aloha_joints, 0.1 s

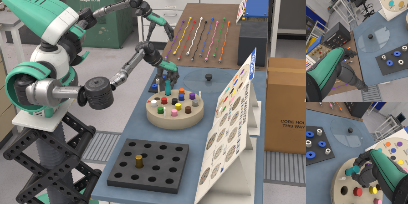R joints 101 10 -84 87 68 -69 44, 522 137 104, -1 0 -100, 82 58 -1, 17, tips 15 31 124, 24 63 125, 5 61 125, -10 43 55, -22 42 51. L joints 100 100 -68 116 85 -78 25, 429 445 182, 0 0 -100, -99 -13 0, 96, tips 15 12 123, 21 -106 124, 4 -106 125, -13 -107 122, -28 -104 102. Torso joints 230. Base. Camera 849 -1540 1039, -20 83 -52, 98 20 -5
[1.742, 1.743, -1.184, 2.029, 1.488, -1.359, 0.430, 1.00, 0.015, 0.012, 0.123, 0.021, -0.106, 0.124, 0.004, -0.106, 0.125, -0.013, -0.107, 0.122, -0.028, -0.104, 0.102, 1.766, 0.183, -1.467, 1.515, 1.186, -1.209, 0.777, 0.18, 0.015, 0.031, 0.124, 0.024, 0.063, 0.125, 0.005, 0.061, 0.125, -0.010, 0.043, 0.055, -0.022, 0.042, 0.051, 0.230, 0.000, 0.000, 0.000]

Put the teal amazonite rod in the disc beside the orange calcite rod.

[1.742, 1.743, -1.184, 2.029, 1.488, -1.359, 0.430, 1.00, 0.015, 0.012, 0.123, 0.021, -0.106, 0.124, 0.004, -0.106, 0.125, -0.013, -0.107, 0.122, -0.028, -0.104, 0.102, 1.749, 0.181, -1.478, 1.517, 1.167, -1.196, 0.784, 0.02, 0.017, 0.046, 0.119, 0.022, 0.055, 0.122, 0.006, 0.054, 0.122, -0.010, 0.043, 0.056, -0.021, 0.042, 0.051, 0.230, 0.000, 0.000, 0.000]
